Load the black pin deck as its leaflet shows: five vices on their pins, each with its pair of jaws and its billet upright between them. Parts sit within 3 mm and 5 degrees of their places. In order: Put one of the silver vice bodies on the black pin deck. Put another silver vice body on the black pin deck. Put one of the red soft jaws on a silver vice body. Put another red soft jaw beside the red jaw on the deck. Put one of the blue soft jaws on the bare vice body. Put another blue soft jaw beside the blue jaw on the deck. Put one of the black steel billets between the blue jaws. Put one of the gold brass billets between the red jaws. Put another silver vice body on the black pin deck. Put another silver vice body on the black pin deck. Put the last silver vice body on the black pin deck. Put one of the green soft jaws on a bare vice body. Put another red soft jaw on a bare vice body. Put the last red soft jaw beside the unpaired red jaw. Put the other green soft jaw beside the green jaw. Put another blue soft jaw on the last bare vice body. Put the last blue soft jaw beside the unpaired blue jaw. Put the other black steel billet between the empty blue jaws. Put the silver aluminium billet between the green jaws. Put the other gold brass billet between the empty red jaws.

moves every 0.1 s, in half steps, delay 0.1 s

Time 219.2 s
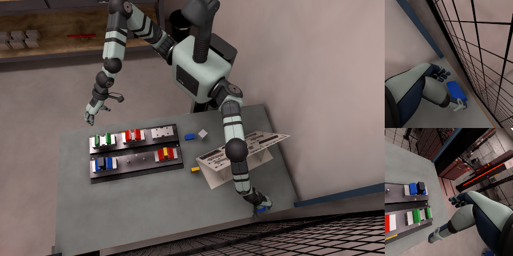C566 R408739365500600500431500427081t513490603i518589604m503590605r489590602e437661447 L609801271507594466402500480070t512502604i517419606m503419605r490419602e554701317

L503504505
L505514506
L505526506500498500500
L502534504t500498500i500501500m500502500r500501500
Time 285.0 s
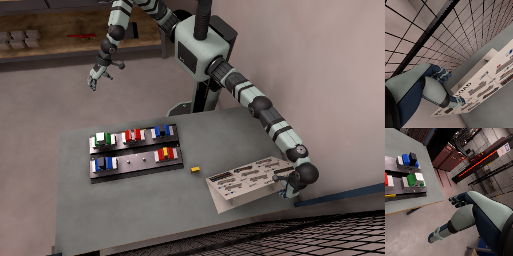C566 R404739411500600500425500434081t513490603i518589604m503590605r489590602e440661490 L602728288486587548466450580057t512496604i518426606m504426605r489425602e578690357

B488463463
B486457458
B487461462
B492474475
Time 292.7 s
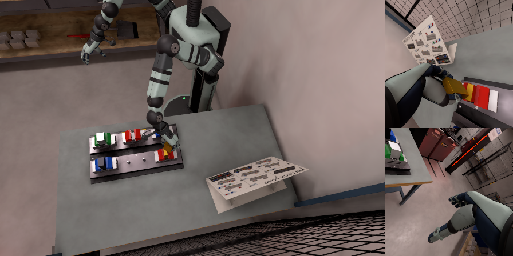C566 R389739448500600500417500445081t513490603i518589604m503590605r489590602e436661521 L486766341487599492412493548038t511486604i518436605m504435606r490442602e486673415

L416500546496546511500t503470491i500518496e520478508
L416504546496548511500t503473493i500517496m500512496e517484498
L417504544496548511500t503477494i500515497m500511497e508492498
L417506544498548510500t503479496i499513498m500510498e504498494
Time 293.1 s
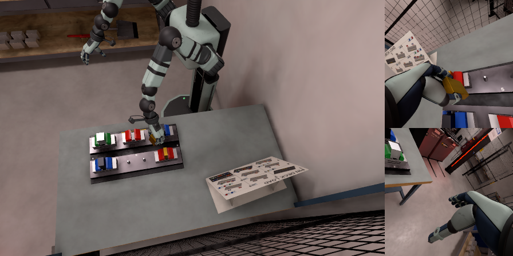C566 R389739448500600500417500445081t513490603i518589604m503590605r489590602e436661521 L467767351478597495435489575038t512486604i518436606m504435606r490443602e489669419

L417506544501546511500t502481496i499511498m500509498e498504496
L420508542501544511500t502483497e493508499
L431510536500538509500t501484497i500510498m500508498
L447510528501530506500t501482497i500511498m500509498
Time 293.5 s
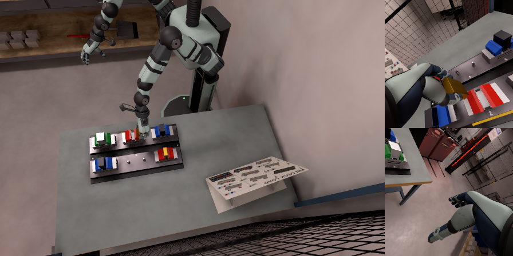C566 R389739448500600500417500445081t513490603i518589604m503590605r489590602e436661521 L448769360471596504465486593039t512487605i518435606m503435606r490443602e489669420

L469514518501520506500t502477495i500513497m500510497
L487516509502510504500t502474494i499515497
L499508503t502473493m500511497
hold
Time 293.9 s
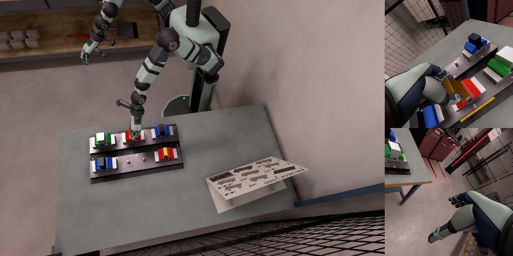C566 R389739448500600500417500445081t513490603i518589604m503590605r489590602e436661521 L440772364468594509481484597039t512487605i518436605m503436606r490443602e487671419

Li500515497
hold
Lt502475494i500515497
hold
Lt502477494i500513497m501510497
L504496498t502478495
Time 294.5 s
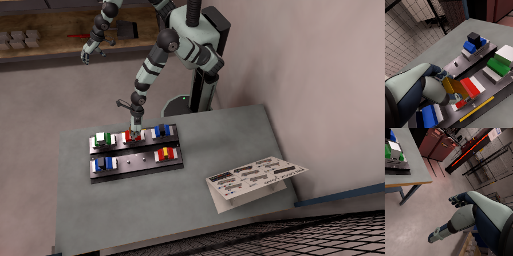C566 R389739448500600500417500445081t513490603i518589604m503590605r489590602e436661521 L440773364468594509481484597038t512487605i517436606m503435606r490443602e487671419

L504496500498500501500t502479495m501509497
hold
Lt502477495
L503496501t502475494i500514497m500510497
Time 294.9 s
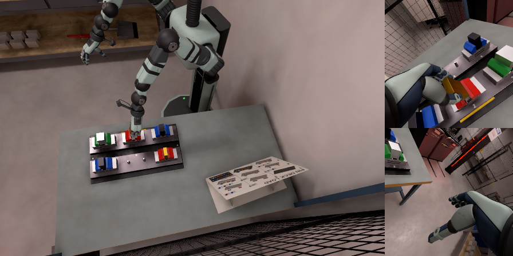C566 R389739448500600500417500445081t513490603i518589604m503590605r489590602e436661521 L440773364468594509481485597039t512487605i517436605m503435606r490443602e487671419

Lt502473493i500515497m500511497
hold
hold
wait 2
L500502500504498498500
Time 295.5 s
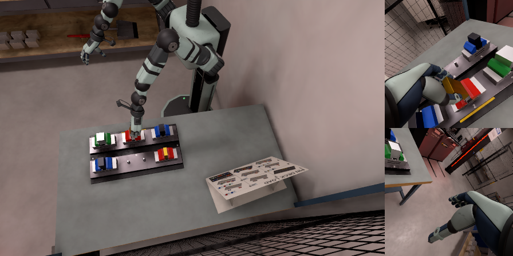C566 R389739448500600500417500445081t513490603i518589604m503590605r489590602e436661521 L440773364468594509481485597038t512487604i518436605m503435606r490443602e487671419

L499508498506498495500
L502510499t503475494
L505506502
L508506503
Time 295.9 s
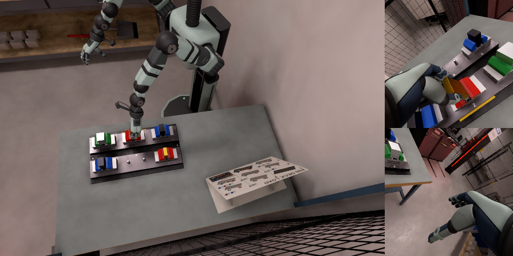C566 R389739448500600500417500445081t513490603i518589604m503590605r489590602e436661521 L440775364470595511480482596038t512487605i518436605m503435606r490443602e486673417

L509506505
L510508502
L507510501501500497500
L497512499504502485500
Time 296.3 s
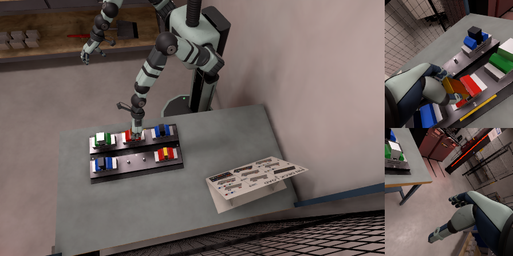C566 R389739448500600500417500445081t513490603i518589604m503590605r489590602e436661521 L441777364470595511480483596038t512487605i518436605m503435606r490443602e485674417

L488512499505504473500e475534495
L483514497505506466500e470544488
L483516497507506465500
L489514496505504475500
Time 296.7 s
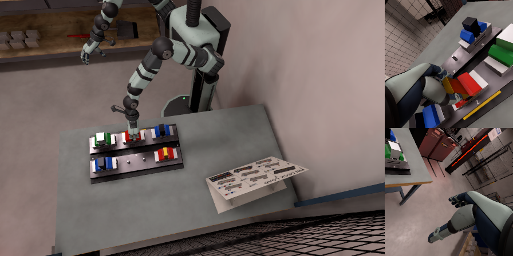C566 R389739448500600500417500445081t513490603i518589604m503590605r489590602e436661521 L439781364490598515479483596038t512487605i518436605m503435606r490443602e481679416

L498510496
L503508496501500497500
L504506496
L504502498496500500500
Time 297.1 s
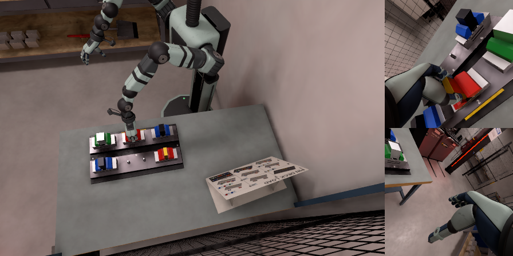C566 R389739448500600500417500445081t513490603i518589604m503590605r489590602e436661521 L438784363499598517479483596038t513487605i518436605m503436606r490443602e477685415

L501500502491500500500e492512502
L501502506486500498500t502475494i499513497m501510497
L500502509483500497500t502476494e487516513
L501504511483500497500e486518512
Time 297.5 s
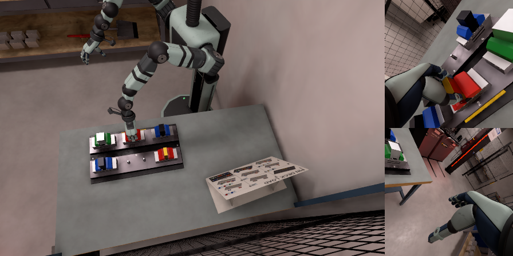C566 R389739448500600500417500445081t513490603i518589604m503590605r489590602e436661521 L438784363500600510479490597038t513487605i518436605m504436606r490443602e476686416

L500504509487500497500t502475494e488516508
L502502508492500497500t502473493i499514497e490514507
Lt503472493i499515497m500512497
Lt503472492i499516497
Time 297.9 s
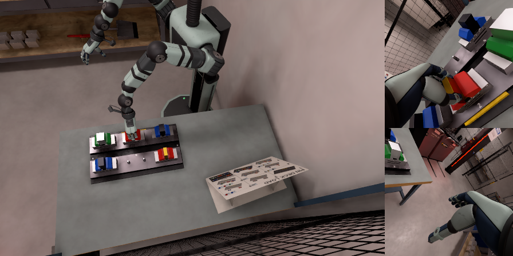C566 R389739448500600500417500445081t513490603i518589604m503590605r489590602e436661521 L437785364502600501479499598039t512487604i517436605m504434606r490443602e475688419

Lt503471492m500513497
L502504504t502478495i500513498m500510498
Lt501493499i500505499m500504499
L503502501t500501500i500501500m500500499
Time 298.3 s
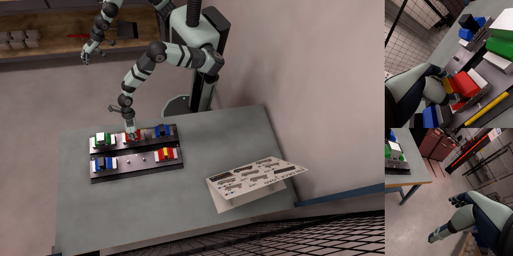C566 R389739448500600500417500445081t513490603i518589604m503590605r489590602e436661521 L437785364502600501479500598039t512486604i517435606m504434606r490443602e475688419

Lt500501500i500500499m500499500r500499500e502504486
L503498501i499500500
L503486501t501500500i500499500r500498500e507496483
L505472502t500502500i500498500m500498500r500497500e512486483
